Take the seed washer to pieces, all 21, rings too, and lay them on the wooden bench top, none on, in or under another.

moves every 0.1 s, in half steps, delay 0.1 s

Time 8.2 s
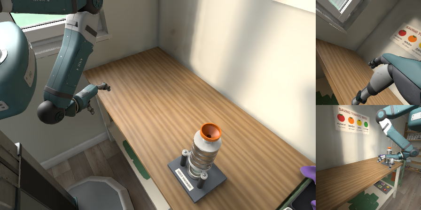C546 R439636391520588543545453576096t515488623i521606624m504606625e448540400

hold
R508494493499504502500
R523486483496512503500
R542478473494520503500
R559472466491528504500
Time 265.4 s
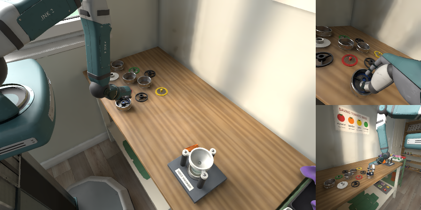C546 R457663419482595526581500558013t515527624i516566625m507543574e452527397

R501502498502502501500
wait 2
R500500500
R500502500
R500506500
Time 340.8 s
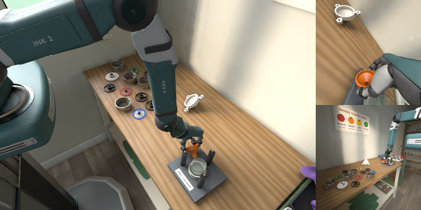C546 R537661350510598481590500544036t515509624i515577625m506543565e489523341

R495486534500492500500
R494496545500490500500
R493500551500490500500
R492498553500488500500
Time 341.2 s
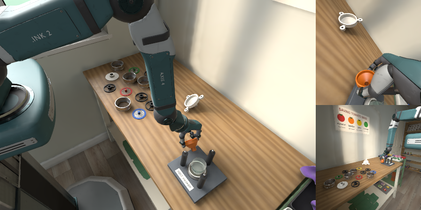C546 R536659356511598481587500549036t515509624i515577625m506543565e488521345

R493498551500488500500
R493498551500490500500
R492502553502490501500
R492506553500490500500
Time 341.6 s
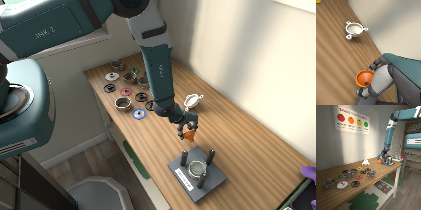C546 R535659367512598482583500556036t515509624i515577625m506543565e486521351

R490510552500488500500
R491514550500490500500
R492514544502492501500
R492512536500492500500
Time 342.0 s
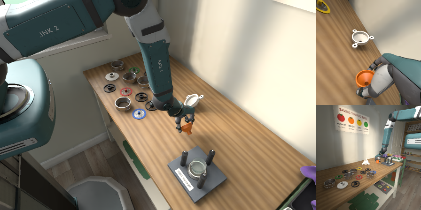C546 R533661377514598483579500562036t515509624i515577625m506543565e485523357

R495506527
R495504518500496500500
R497502510
R498502504
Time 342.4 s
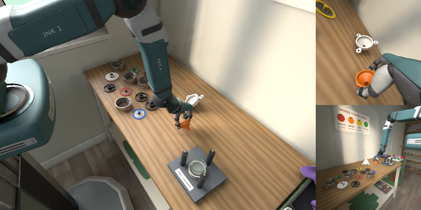C546 R532662383514598483576500565036t515509624i515577625m506543565e484525360

hold
hold
hold
R500504500
R498508499
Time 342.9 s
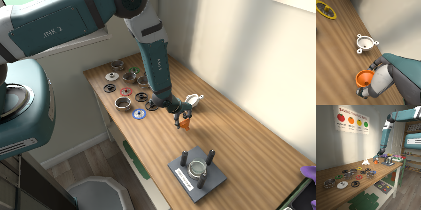C546 R532663383514598483576500565036t515509624i515577625m506543565e484526361

R500508500
R500508500
R500508500
R500510500
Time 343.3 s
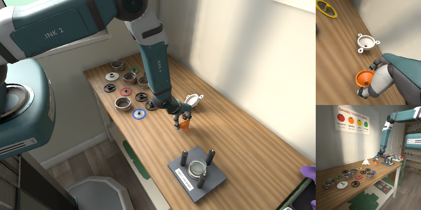C546 R532665383514598483576500565036t515509624i515577625m506543565e484527361

R500510500
R500510500
hold
hold
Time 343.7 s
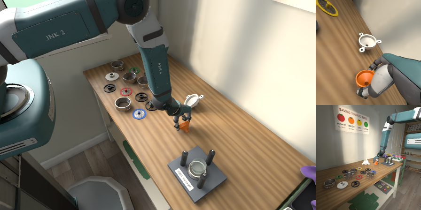C546 R532667383514598483576500565036t515509624i515577625m506543565e485529361

hold
R500500500
R500502500
R500504500
hold
R501502498
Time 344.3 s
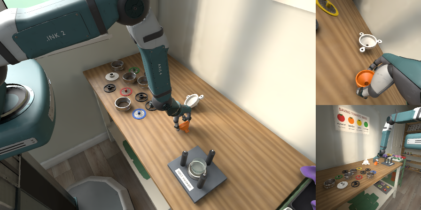C546 R532667383514598483576500565036t515509624i515577625m506543565e485530361

hold
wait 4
R500502500
R500504500
R500504500
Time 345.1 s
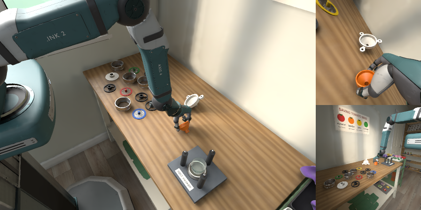C546 R532668383514598483576500565036t515509624i515577625m506543565e485530361

R500504500
R500500500
hold
hold
hold
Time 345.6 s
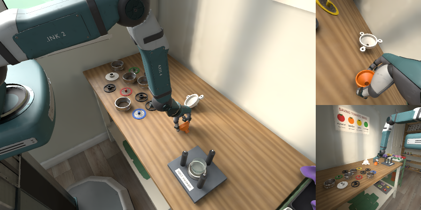C546 R532668383514598483576500565036t515509624i515577625m506543565e485530361

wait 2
Rt500505500m500501500
Rt500502500i500498500
Rt500499500i500501500m500499500
Rt500497500i500503500m500499500
Rt500495500i500505500
Rt500489500i500514500m500500504
Rt500494500i500512500m500500506
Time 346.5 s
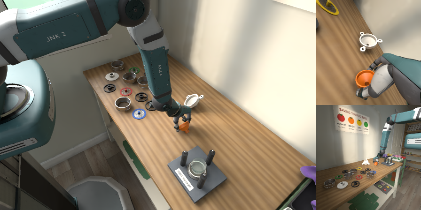C546 R532668383514598483576500565041t515506624i515580625m506543565e485530361

Rt500498500m500500506
Rm500500505
hold
R499498502m500501502
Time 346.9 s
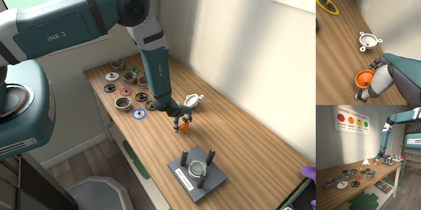C546 R532668383514598483576500565052t515501624i515592625m506543572e485531361

R498482504
R497464505
R498452504
R499452497
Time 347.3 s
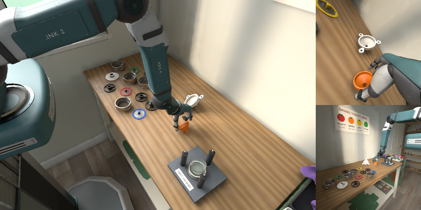C546 R532664384514598484576500565052t515501624i515592625m506544574e484527361

R501452489
R501454485500502500500
R501468489
R500488496
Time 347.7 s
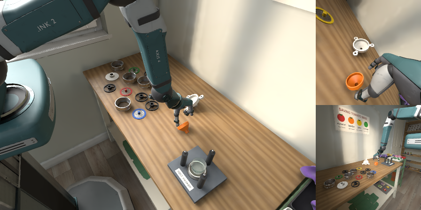C546 R532654382514598483576500565052t515501624i515592625m506544574e482518359

hold
hold
R502492492502504501500t500505500i500495500
R505484482504508502500t500512500i500488500
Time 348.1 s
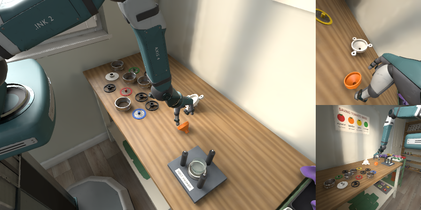C546 R532653382514598483576500564052t515501624i515592625m506544574e481517359

R507478470504512502500t500512500i500488500
R509474459505516503500t500511500i500488500
R514464449507522504500t500510500i500488500
R515460442509526505500t500509500i500489500
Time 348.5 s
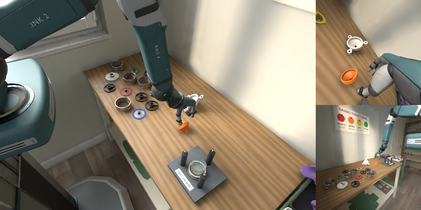C546 R533649376512598485582499558033t515513624i515579625m506544574e481513355

R518462437509528505500t500509500i500495500
R518468433509528505500t501500500i500497500
R519480431509528505500t501504499i501493499m500500497
R521488432510530503500t500501500i500498500m500499500
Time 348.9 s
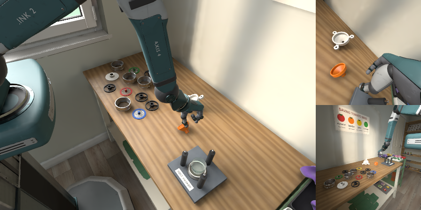C546 R536641364506599490591499541019t515523624i515570625m506544574e480506347

R521494432510530503500t500506499i500496499m500500499
R519496431510530503500t499500500i500501500m500500501
R519496431511530501500t500501500i500502500m500500501
R520496429511530501500
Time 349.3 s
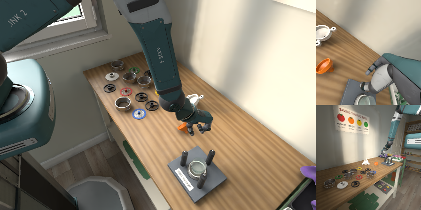C546 R540640351502600497598499521014t515526624i516565625m506543573e481505338

R520496429511530501500
R518498430511530501500
R516508433511528501500
R516522438509526500500
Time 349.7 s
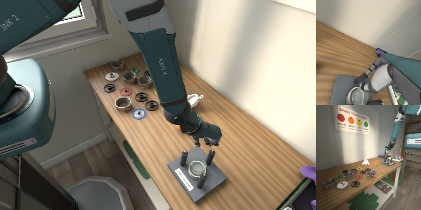C546 R544639337501600505600499499015t515525624i516568625m507543574e482505330

R512540457504516500500
R509548475502508501500
R505542487
R502530492
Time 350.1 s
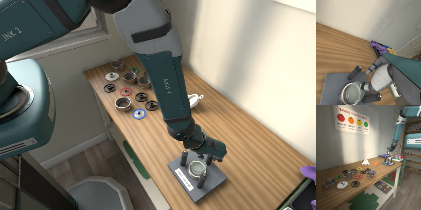C546 R546646329501600509599500486015t515526624i516568625m507543574e486511325

R500516496
R499506497
hold
hold
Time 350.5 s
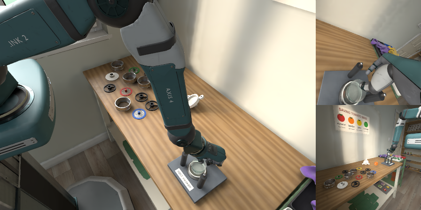C546 R546650328501600509599500485015t515526624i516568625m507543574e487515324

R500506500t500504500i500497500
R500514500t500503500m500500499
R500520500t500503500m499500500
R500524500t500502500i500498500
R500526500i499499500m500500501
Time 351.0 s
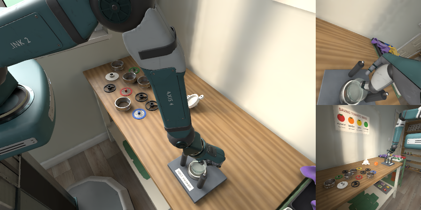C546 R546652328501600509599500485011t515529624i516565625m506543574e488517324

R498526499t500502499i500497499m500501500
R499520497t500499500i500501500
R499514497t500502500i500497500m500500499
R500508500t500504499i500496499m500500497
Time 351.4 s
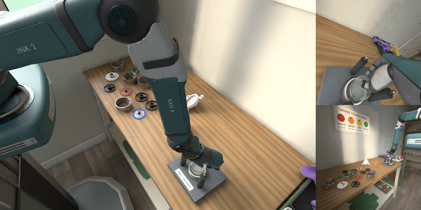C546 R546658327501600509599500485008t516530624i516563625m506544574e490522324

hold
Rt499498501i499502501m500500502
Rm500500502
Rt500501501i500498501m500500502
Rt500505500i501495500m500500501
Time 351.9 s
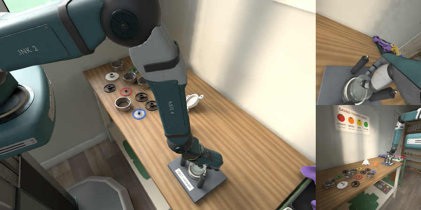C546 R546659327501600509599500485008t515530624i515564626m506543573e490523324

Rt500506500i501494500
Rt500505500i501494500
Rt500504500i501494500
Rt500504500i501494500
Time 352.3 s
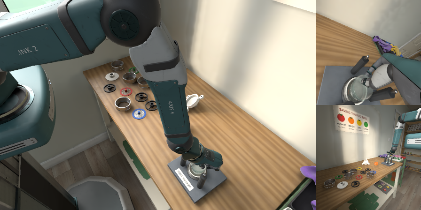C546 R546659327501600509599500485000t515537624i516556626m506543574e490523324

Rt500504500i500495499
Rt500503499i500495498
Rt501510496i502489496m500500498
Rt502516493i503483493m500500497
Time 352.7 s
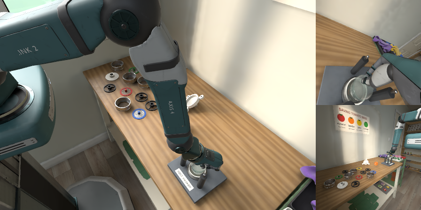C546 R546659327501600509599500485000t515538625i516553626m506543574e490522324

Rt502518493i503482492m500500497
Rm500500497
Rm500500497
Rm500500497
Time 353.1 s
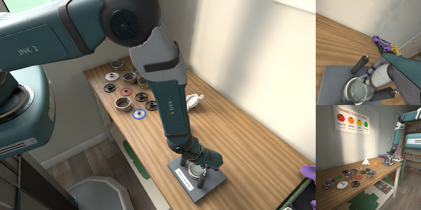C546 R546659327501600509599500485000t515539624i519551625m506544570e490523324

Rm500500497
hold
Rm500500497
hold
Rt503518493m500500497
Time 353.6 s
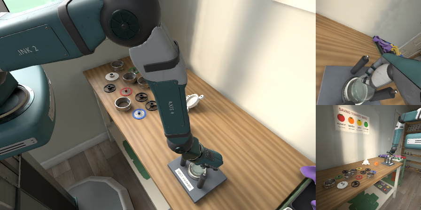C546 R546659327501600509599500485000t515539624i519551625m506544566e490523324

hold
R500498500
R500494500m500501499
R500492500
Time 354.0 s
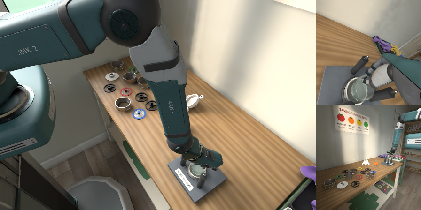C546 R546658327501600509599500485000t515539624i519551625m506544563e490522324

R500490500
R500490500
R500490500
R500492500
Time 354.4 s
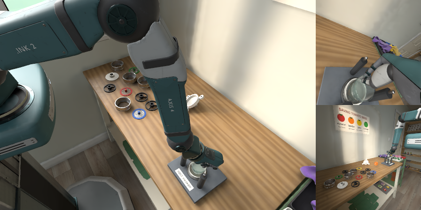C546 R546657327501600509599500485000t515539624i519551625m506545563e490521324

R501494498
hold
Rt504518493
hold
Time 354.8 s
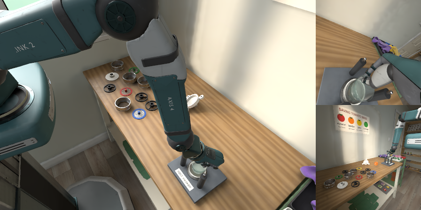C546 R546656327501600509599500485000t516539624i519551625m506545563e489520324

hold
R500490500t504516494i501485493
R500478500t504515494i500486494
R500462500
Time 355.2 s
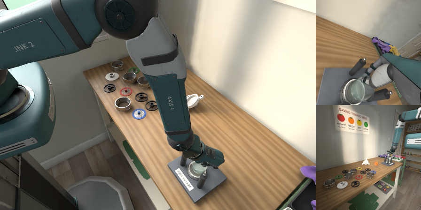C546 R546654327501600509599500485000t517540624i523551625m506545563e489519324

R499452502t503514495
R499442502t505514495i502488495
R499436506500498500500
R497438521500496500500t505513495
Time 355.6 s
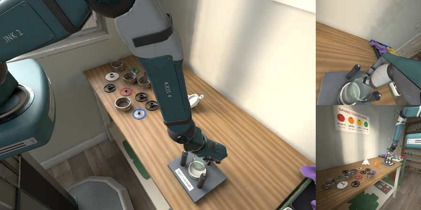C546 R546644327502600509599500485000t516539624i517552625m506545563e486511324

R493450542500492500500
R489468558500488500500
R487486566500486500500
R481498569499486502500
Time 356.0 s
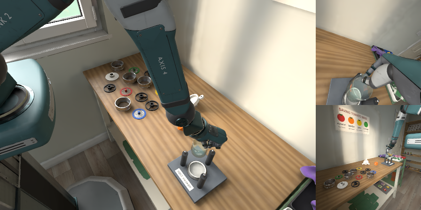C546 R545635336502600509600499492000t517539624i518552625m506545563e481502328

R474502568499486502500
R468504567500486500500
R462506566500486500500
R459508562500486500500
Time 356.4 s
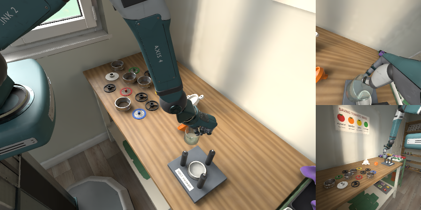C546 R539636350500600508600500503000t517539624i518552625m506545563e479501336

R460508560500486500500
R459510559500486500500
R456512560500486500500
R455514558500486500500
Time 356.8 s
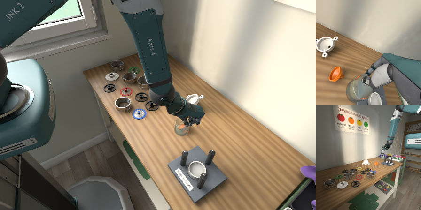C546 R531638362499600508599499513000t517539624i518552625m506545563e478501343

R456518556499486502500
R454522555499486502500
R452524551500486500500
R449526547500486500500
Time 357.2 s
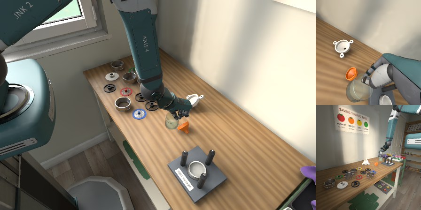C546 R522642373498600508597500523000t517539624i518552625m506545563e477503350

R450526546500486500500
R451526548500486500500
R451530548500486500500
R456540542500486500500
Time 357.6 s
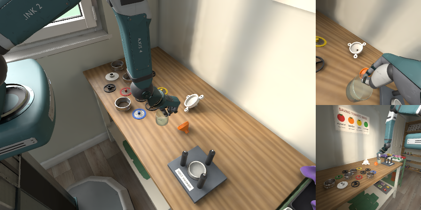C546 R512647382497600508594500533000t517539624i518552625m506545563e476507358

R466550534500490500500
R481552522502494501500
R493546512
R499536506
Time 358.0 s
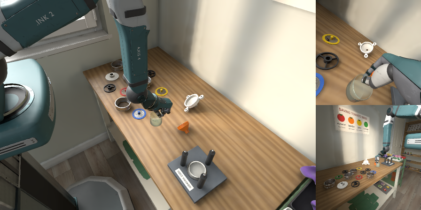C546 R506657388497600508592500539000t517539624i518552625m506545563e477516366

R498524504500498500500
R499512502
R500504500
R500500500
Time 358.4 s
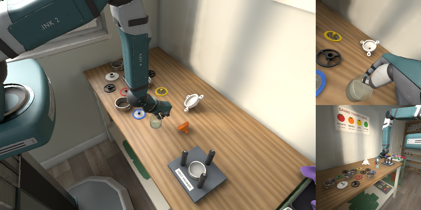C546 R506662389497600508592500540000t517539624i518552625m506545563e479521367

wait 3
R500502500
R500504500
R500506500
R501508498
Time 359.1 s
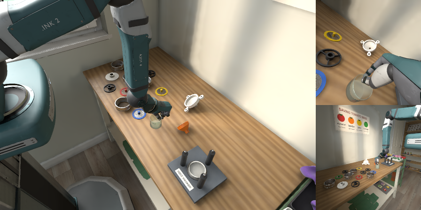C546 R506662389497600508592500540000t517539624i518552625m506545563e479522367

R501508498
R500508500
R500506500
R500506500
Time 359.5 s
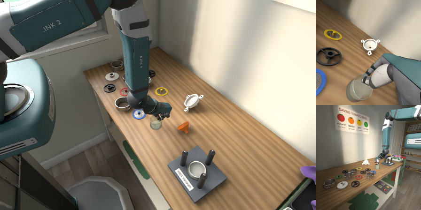C546 R506664389497600508592500540000t517539624i518552625m506545563e480524368

R500506500
R500508500
R500506500
R500498500
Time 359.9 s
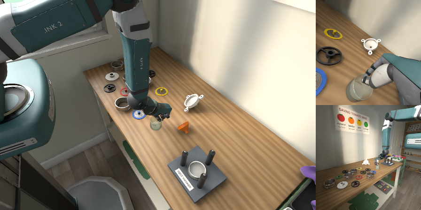C546 R506665389497600508592500540000t517539624i518552625m506545563e480525368

Rt502512496
R500500500
hold
hold
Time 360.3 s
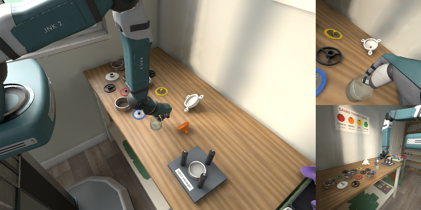C546 R506665389497600508592500540000t517539624i518552625m506545563e480525368

hold
Rt502508497i500493497
Rt500501500i500499500
Rt500498500i500502500
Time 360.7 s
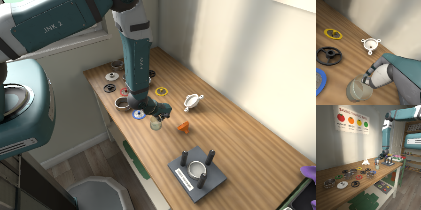C546 R506665389497600508592500540000t517539624i518552625m506545563e480525368

Rt500496500i500503500
Rt500492500i499509500m500500502
Rt499491500i498511499m500499506
Rt499495500i498508500m500500505
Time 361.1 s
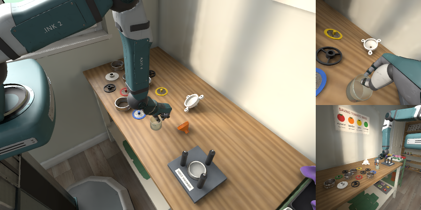C546 R506665389497600508592500540003t516533624i517558626m506544564e480525368

Rm500498505
Rm500498504
Ri499500500m500499504
R500492500
